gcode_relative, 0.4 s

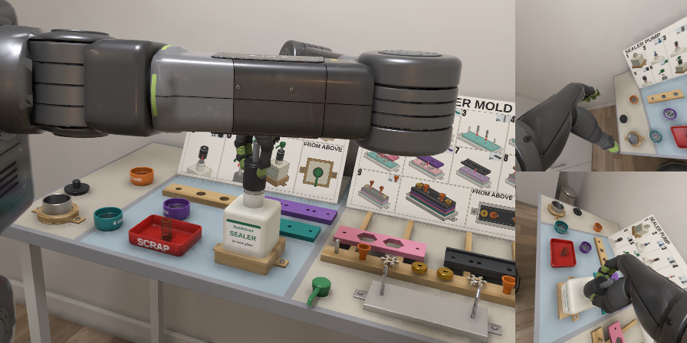R 356 -408 185, 0 1 -100, 86 52 0, 32, tips 16 23 124, 24 70 125, 6 71 125, -10 43 56, -22 42 51. L 497 -80 472, 0 0 -100, -100 0 0, 96, tips 15 12 123, 21 -106 124, 4 -106 125, -13 -107 122, -28 -104 102. Camera -523 -413 516, 93 0 -36, 2 -100 5

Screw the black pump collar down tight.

T1 G91 G1 X0.0 Y0.2 Z-0.3 A-0.2 B0.3 C-27.8 S17.2
T2 G91 G1 X0.1 Y-0.1 Z-0.1
